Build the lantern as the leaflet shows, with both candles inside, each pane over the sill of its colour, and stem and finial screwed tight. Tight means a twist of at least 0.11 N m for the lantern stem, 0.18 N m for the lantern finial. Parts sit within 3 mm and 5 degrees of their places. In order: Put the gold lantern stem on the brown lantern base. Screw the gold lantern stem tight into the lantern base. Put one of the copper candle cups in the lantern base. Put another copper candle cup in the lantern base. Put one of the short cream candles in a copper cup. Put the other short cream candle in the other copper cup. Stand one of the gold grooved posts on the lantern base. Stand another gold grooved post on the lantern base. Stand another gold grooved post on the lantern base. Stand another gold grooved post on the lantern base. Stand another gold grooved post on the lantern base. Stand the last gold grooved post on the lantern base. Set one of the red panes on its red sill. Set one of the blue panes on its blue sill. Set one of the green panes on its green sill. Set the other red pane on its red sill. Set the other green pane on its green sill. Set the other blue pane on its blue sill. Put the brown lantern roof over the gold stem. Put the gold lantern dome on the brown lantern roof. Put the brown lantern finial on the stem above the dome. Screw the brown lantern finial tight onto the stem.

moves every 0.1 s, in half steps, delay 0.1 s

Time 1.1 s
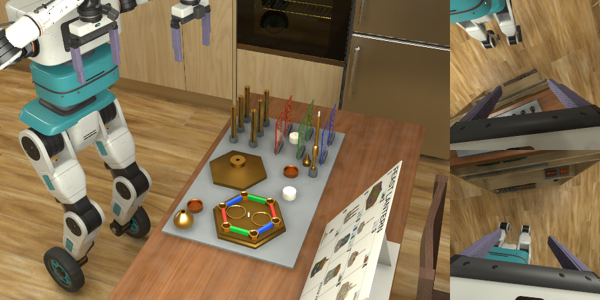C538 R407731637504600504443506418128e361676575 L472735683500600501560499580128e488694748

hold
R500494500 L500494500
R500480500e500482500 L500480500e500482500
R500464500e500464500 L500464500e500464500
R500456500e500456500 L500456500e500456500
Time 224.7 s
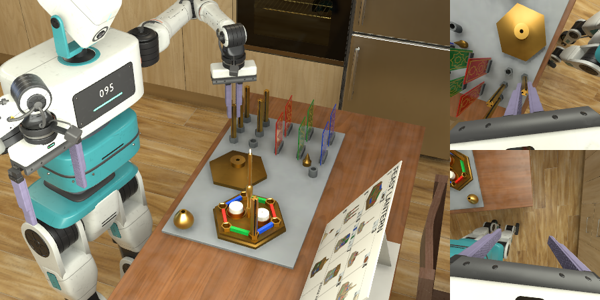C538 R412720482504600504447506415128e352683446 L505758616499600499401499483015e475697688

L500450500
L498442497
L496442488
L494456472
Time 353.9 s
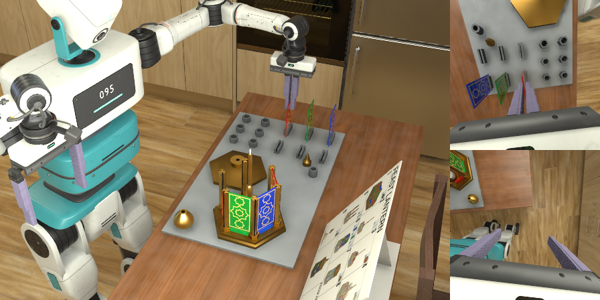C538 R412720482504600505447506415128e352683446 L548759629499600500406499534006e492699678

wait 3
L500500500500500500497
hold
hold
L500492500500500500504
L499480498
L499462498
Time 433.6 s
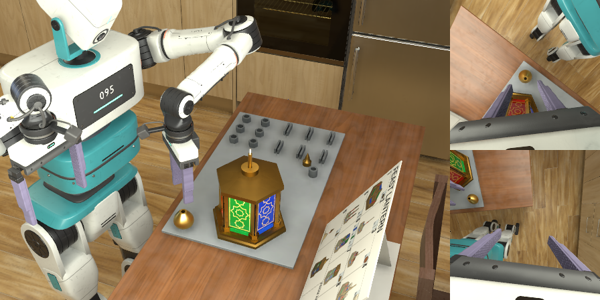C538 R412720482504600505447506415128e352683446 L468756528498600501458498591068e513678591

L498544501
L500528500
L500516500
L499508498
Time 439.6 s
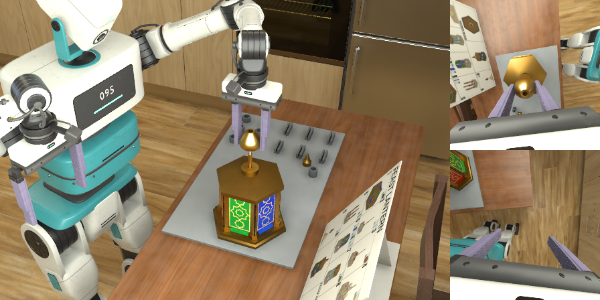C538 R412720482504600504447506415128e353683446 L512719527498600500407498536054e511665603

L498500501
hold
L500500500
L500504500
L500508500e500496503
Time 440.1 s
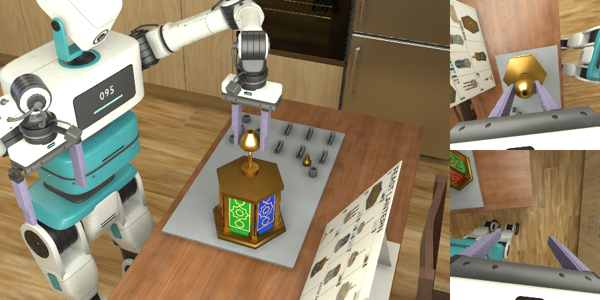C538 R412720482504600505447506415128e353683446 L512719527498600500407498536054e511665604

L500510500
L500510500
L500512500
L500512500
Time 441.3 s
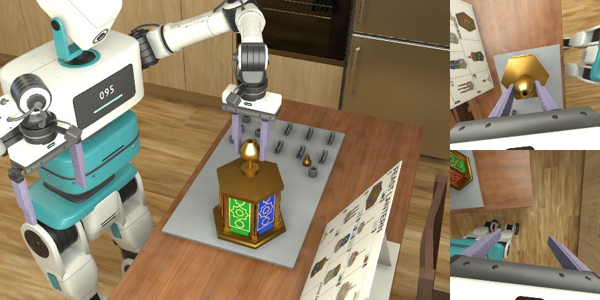C538 R412720482504600504447506415128e352683446 L512727527498600500407498536054e513667604

L498510501
L498510501
L500510500
L500510500
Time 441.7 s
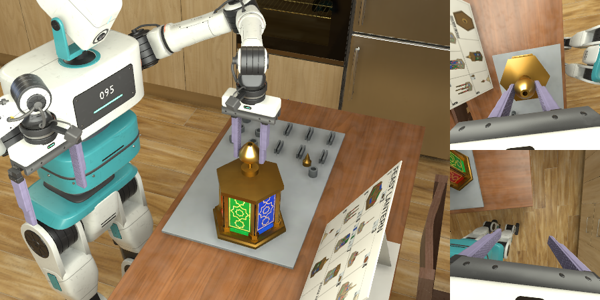C538 R412720482504600505447506415128e352683446 L512729527498600500407498536054e513668605

L500510500
L498512501
L500512500
L500510500
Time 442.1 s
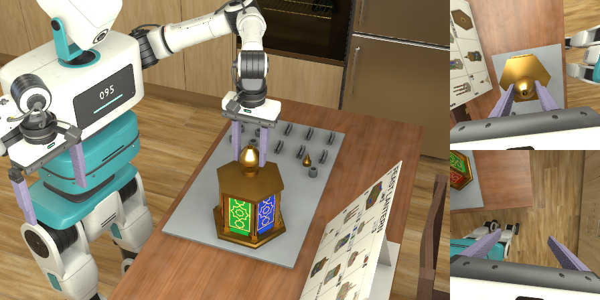C538 R412720482504600505447506415128e352683446 L512731527498600500407498536054e514669605

L500510500
L500510500
L500510500
L500510500
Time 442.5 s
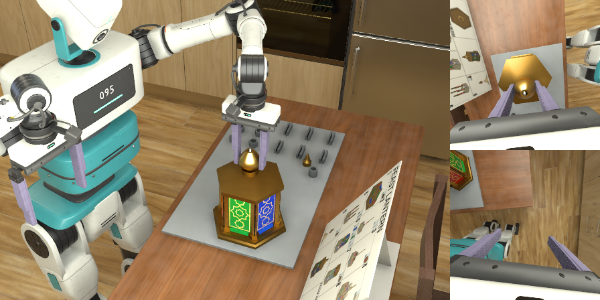C538 R412720482504600504447506415128e352683446 L512734527498600500407498536054e514670605

L500508500
L500508500
hold
L500500500
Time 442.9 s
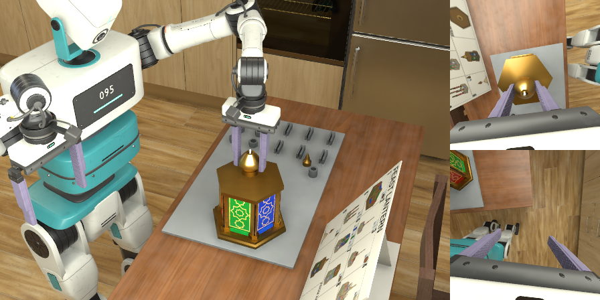C538 R412720482504600504447506415128e352683446 L512735527498600500407498536054e514671605

hold
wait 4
L500500500500500500514
hold
hold
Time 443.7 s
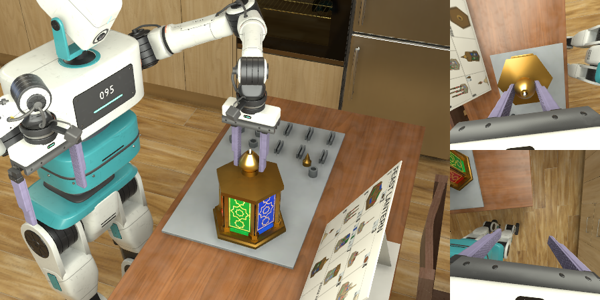C538 R412720482504600504447506415128e352683446 L512735527498600500407498536054e514671605

hold
hold
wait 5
L500492500
L501486502
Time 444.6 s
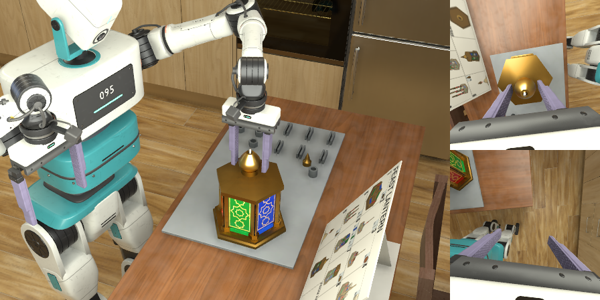C538 R412720482504600504447506415128e352683446 L512735527498600500407498536068e514671605

L504484512
L511484524
L521490540
L525496552
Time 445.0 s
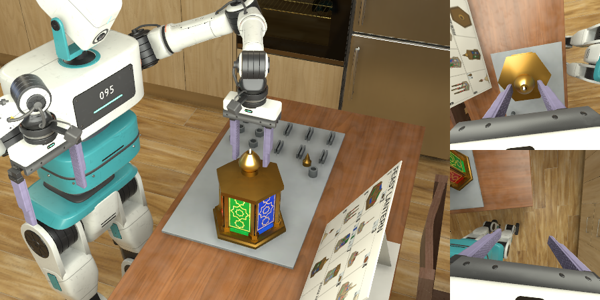C538 R412720482504600505447506415128e352683446 L513732530498600500407499536068e514670608

L529500554500498500500
L530502548500494500500
L530506542500484500500
L529508538502472499500
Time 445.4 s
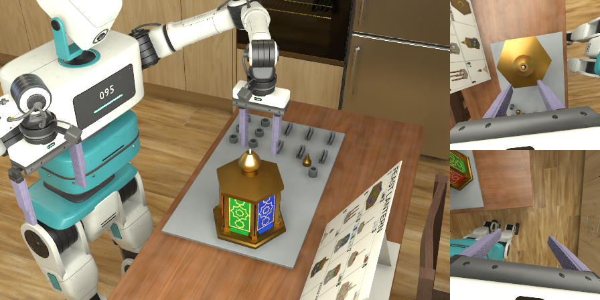C538 R412720482504600505447506415128e352683446 L519731541498600499406499534068e516672618

L530510535502466499500
L531512534500466500500
L531512534500466500500e498502527
L531512534500466500500
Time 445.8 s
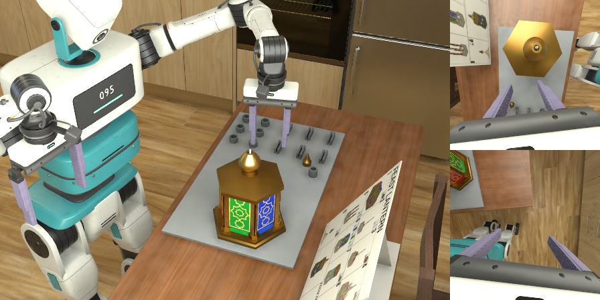C538 R412720482504600505447506415128e352683446 L526734548499600499401499511068e516674626

L531512534500468500500
L533512536500468500494
L531514534502466499500
L530514532502466499500
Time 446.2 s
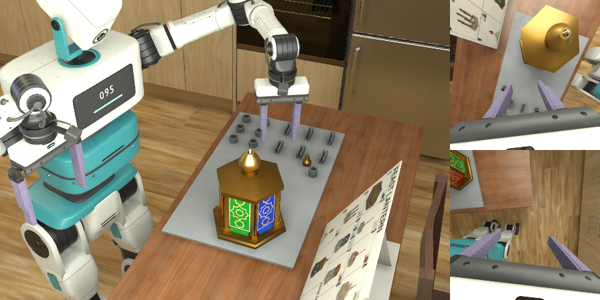C538 R412720482504600505447506415128e352683446 L535736555499600498401499486068e515675632

L530514532500466500500
L531514534500466500494
L531514534500466500500
L530512532500468500494
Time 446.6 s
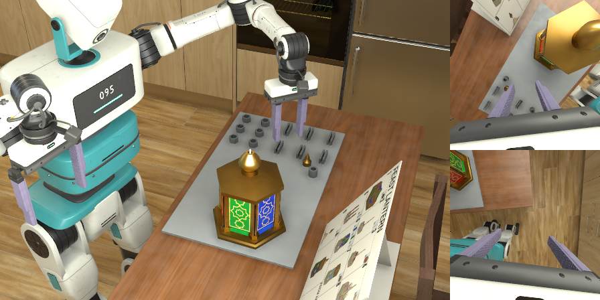C538 R412720482504600505447506415128e352683446 L543739562499600499408499460056e515677636

L528514534500468500500
L528518534500466500494e495502516
L528522534502466499500
L526522530502466499494
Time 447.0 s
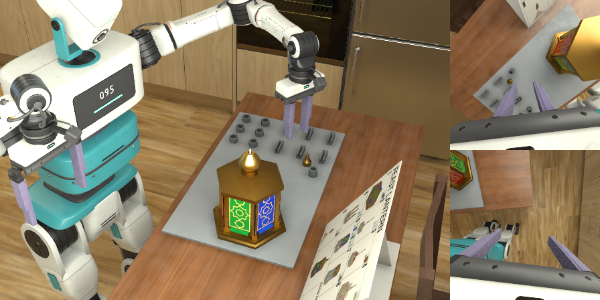C538 R412720482504600505447506415128e352683446 L550743570499600498421498438044e514679641

L523526530500466500500
L523528533500468500500
L520530533500468500500
L520532530500466500500
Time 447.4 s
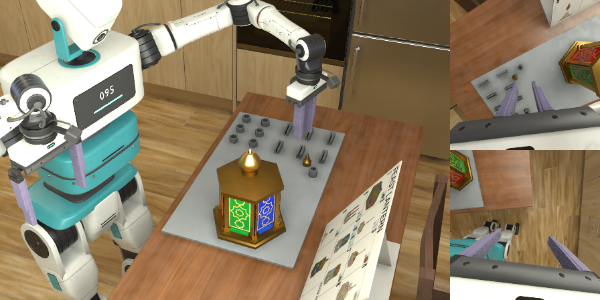C538 R412720482504600505447506415128e353683446 L557748577500600499440499420038e514681644

L521532527502468499500
L517534525502474499503
L514544522499484498500
L512552519
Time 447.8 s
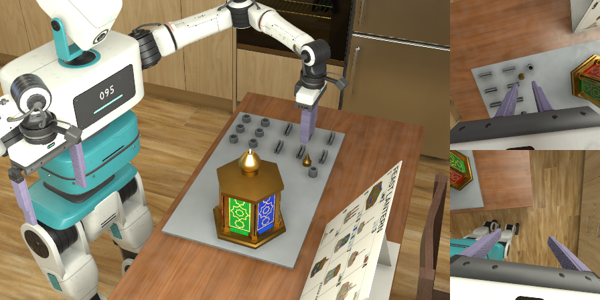C538 R412720482504600505447506415128e353683446 L562756584500600499460499408038e514684646

L507550512500500500500
L502544503500502500503
L500532500500500500496
L500520497
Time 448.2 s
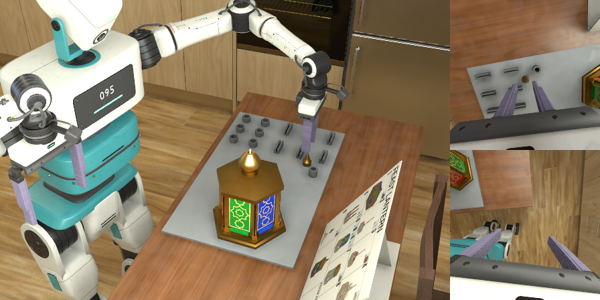C538 R412720482504600505447506415128e353683446 L564767587500600499462499407041e514688647

hold
hold
hold
hold
hold
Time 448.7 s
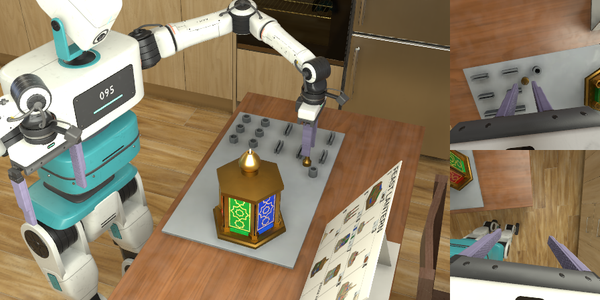C538 R412720482504600504447506415128e353683446 L564769586500600499463499407037e514689647

L500506500
L500514500
L500524500
L500528500
L500530500e502502496
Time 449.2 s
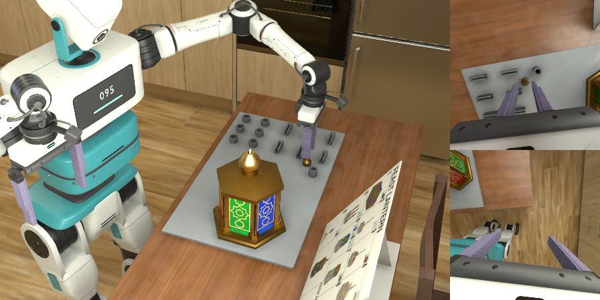C538 R412720482504600504447506415128e353683446 L564772586500600499463499407037e514690647

L500530500
L500530500
L500530500
L502522499
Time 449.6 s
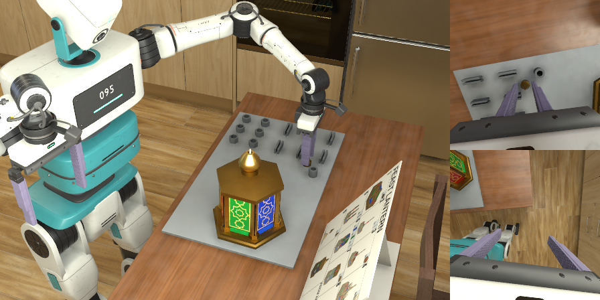C538 R412720482504600504447506415128e352683446 L564778586500600499463499407037e515692646

L500514500
hold
hold
hold
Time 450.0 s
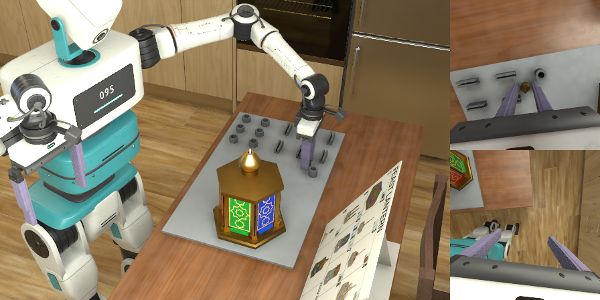C538 R412720482504600504447506415128e352683446 L564782586500600499463499407037e515693645

L500500500500500500463
hold
hold
hold
hold
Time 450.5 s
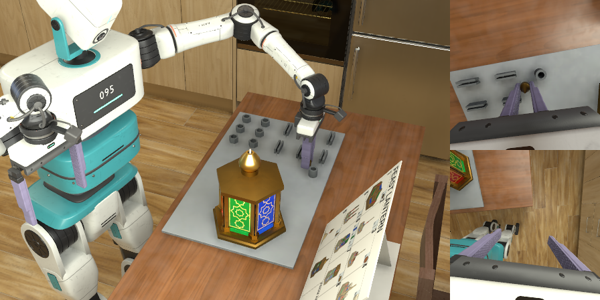C538 R412720482504600504447506415128e352683446 L564782586500600499463499407025e515693645

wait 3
L498494501
L498484501
L498466501
L497450500
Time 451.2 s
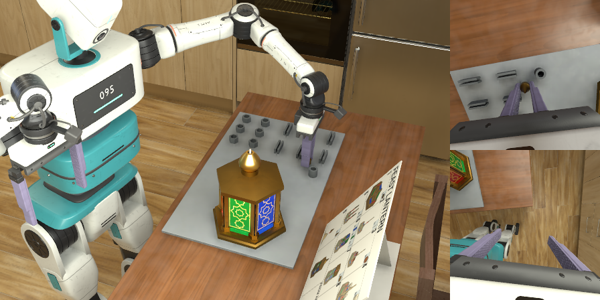C538 R412720482504600504447506415128e352683446 L564780586500600499463499407025e515692646

L498434497
L497424492
L489420483
L481422472
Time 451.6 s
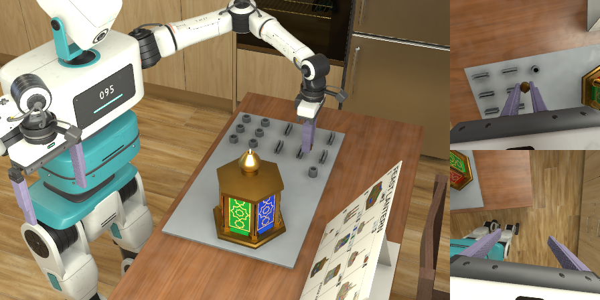C538 R412720482504600504447506415128e352683446 L563765585500600498463499407025e514688647

L473428462e499466483
L469436456
L465438451
L464440450
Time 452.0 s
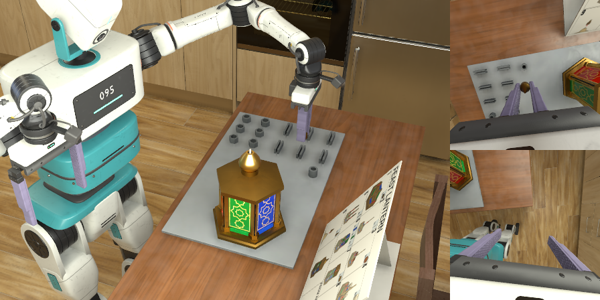C538 R412720482504600505447506415128e353683446 L557749577500600499463499407025e514682644

L462442451
L460442452
L460440452
L462442454
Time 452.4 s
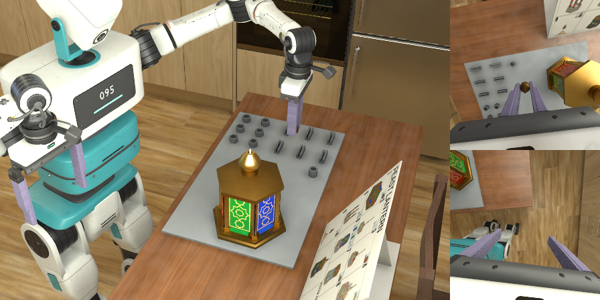C538 R412720482504600504447506415128e353683446 L548736566500600499463499407025e514676638

L463442453
L464446450e494464459
L460452445
L455458441
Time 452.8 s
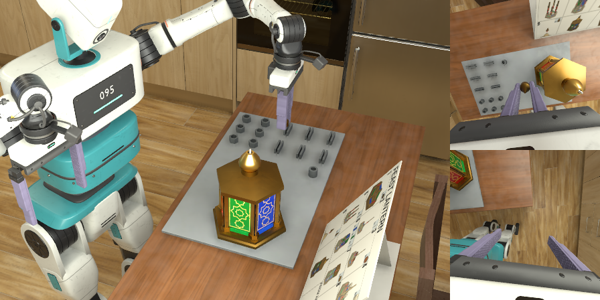C538 R412720482504600504447506415128e353683446 L540724555500600499463499407025e513669630

L451470437
L451482434
L450492432
L451498434
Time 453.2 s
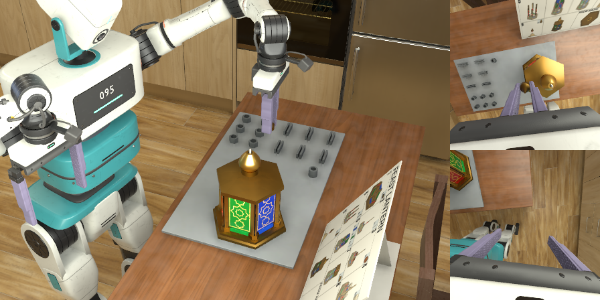C538 R412720482504600504447506415128e353683446 L529718541500600499463499407025e512663618

L456498443
L463498453e488486459
L472504464
L482510473
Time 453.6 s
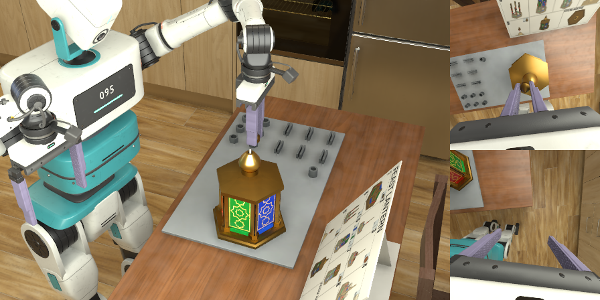C538 R412720482504600504447506415128e353683446 L520718529500600499463499407025e510661607

L492514486
L498512497
L498508501
hold
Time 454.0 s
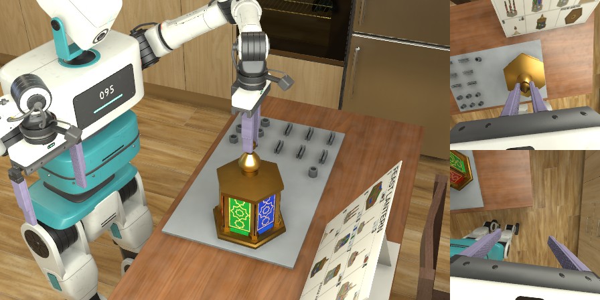C538 R412720482504600504447506415128e352683446 L518720526500600499463499407025e509661604

hold
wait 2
L503502500
L503504500
L500504500
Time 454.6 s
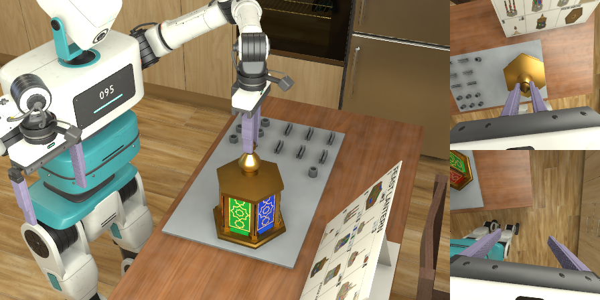C538 R412720482504600505447506415128e352683446 L519721526500600499463499407025e510661604

L500504500
L500504500
L500504500
L500504500
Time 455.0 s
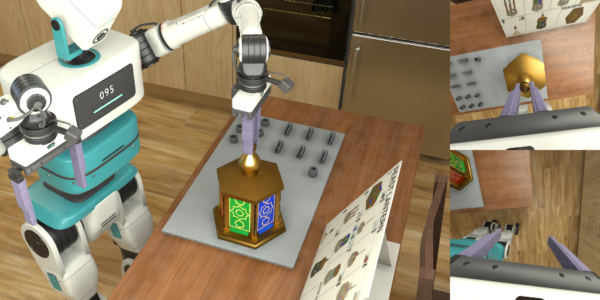C538 R412720482504600505447506415128e352683446 L519722526500600499463499407025e510662604

hold
L500504500
L500506500
hold
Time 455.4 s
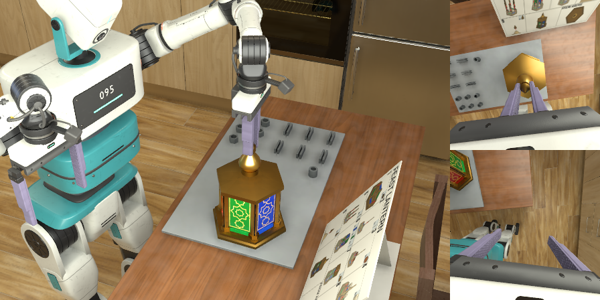C538 R412720482504600504447506415128e352683446 L519723526500600499463499407025e510662605

L502504499
L502504499
L500500500
L502500499
hold
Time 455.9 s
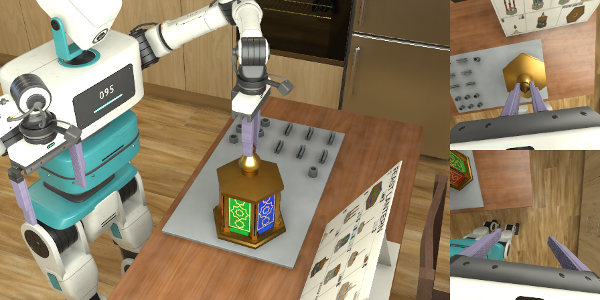C538 R412720482504600504447506415128e352683446 L518723526500600499463499407025e510662605

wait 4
L502502499
L502504499500504500500
L502506499500532500500
L502506499500568500500
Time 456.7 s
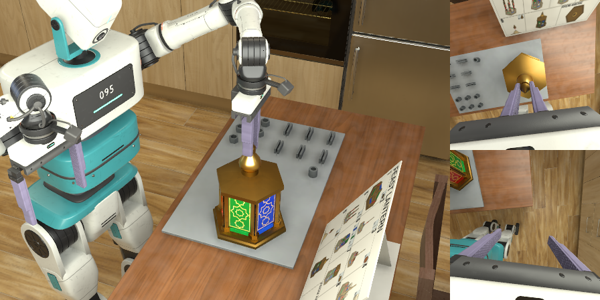C538 R412720482504600504447506415128e352683446 L518723526500600499459499409025e510662605

L502506499500588500500
L502506499500592500500
L502506499500592500500
L502506499500592500500
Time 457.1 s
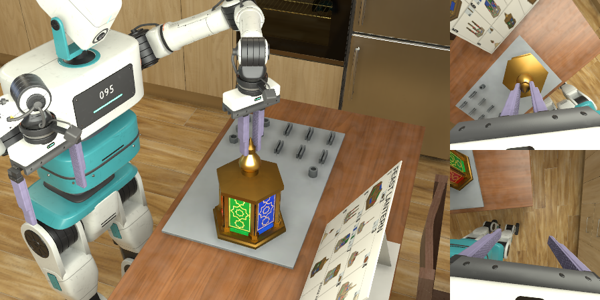C538 R412720482504600504447506415128e352683446 L515723525499600499412499452025e512666604

L502506499500594500500
L502506499500594500500
L500506500498592501500
L500506500498592501500
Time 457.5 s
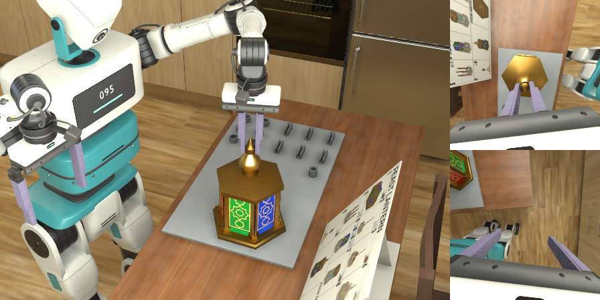C538 R412720482504600504447506415128e352683446 L512723527499600500402499520025e513669604

L502506499500594500500
L502506499500592500500
L500506500500592500500
L500504500500594500500
